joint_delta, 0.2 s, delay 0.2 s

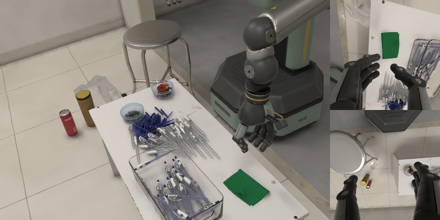R joints 144 24 -117 113 -70 44 84, 443 -105 721, 0 0 -100, 0 100 0, 126, tips 0 -75 145, 23 74 147, 0 74 147, -23 74 147. L joints 109 62 -118 57 -79 13 -91, 557 623 533, 12 2 -99, 99 8 12, 24, tips 0 22 145, 23 -20 147, 0 -20 147, -23 -20 147. Torso joints 288. Camera 977 1179 1209, -26 -75 -61, -90 42 -14

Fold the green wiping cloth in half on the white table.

R500499500499500500500500 L590561474635457473561501t500500500i500500500m500501500r500500500
